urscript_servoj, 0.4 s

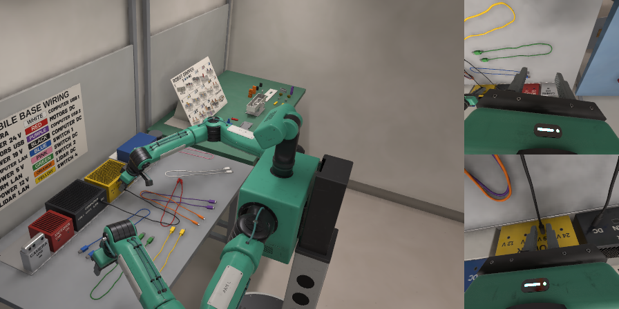R joints 87 18 -94 82 63 -74 69, 736 -36 56, 46 -1 -89, 2 100 0, 19. L joints 103 95 -90 126 92 -77 12, 457 449 175, 38 -14 -91, 34 94 0, 60. Torso joints 558. Base. Camera -153 1166 1178, 27 -80 -53, -92 -37 9
servoj([1.5224, 0.3191, -1.6422, 1.4232, 1.0919, -1.2842, 1.2095]) # right
rq_move(211) # right
servoj([1.7962, 1.6601, -1.5723, 2.2029, 1.5996, -1.3495, 0.2048]) # left
rq_move(116) # left
set_torso([0.558])
set_base([0.000, 0.000, 0.0000])

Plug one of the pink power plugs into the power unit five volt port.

servoj([1.5696, 0.3614, -1.6333, 1.5243, 1.1325, -1.3363, 1.2364]) # right
servoj([1.7998, 1.6578, -1.5681, 2.2013, 1.6039, -1.3564, 0.2054]) # left
set_torso([0.555])
